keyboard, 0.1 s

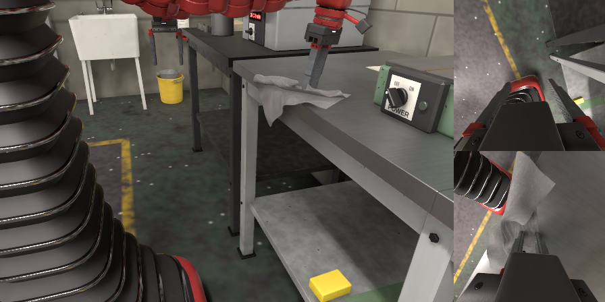R 201 211 776, -15 99 5, 71 8 70, 22. L -208 229 1156, 0 100 0, 100 0 2, 80. Camera 1087, 0 45 89, 100 1 0

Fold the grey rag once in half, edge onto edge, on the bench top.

R> a3 s2 i1 l1 z12 L> a1
